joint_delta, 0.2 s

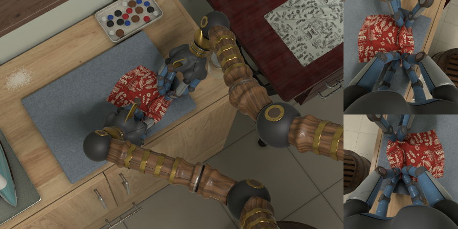R joints -37 63 99 51 -40 -88 9, 763 46 41, -9 61 -79, 79 -44 -43, 9, tips 0 -15 180, 17 0 180, 5 14 177, -13 -4 177. L joints -39 38 80 82 0 -100 31, 729 172 41, 23 -58 -78, -46 -77 44, 9, tips 0 15 179, 16 0 180, 4 -14 178, -14 4 177. Torso joints 474. Camera 227 424 1713, 26 -19 -94, -55 -84 2

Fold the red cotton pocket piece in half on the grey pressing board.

R508497500487499506503494t500506499i493500499m495498501r502504501 L505499500492500504497491t500494499i493500499m496503501r502496501
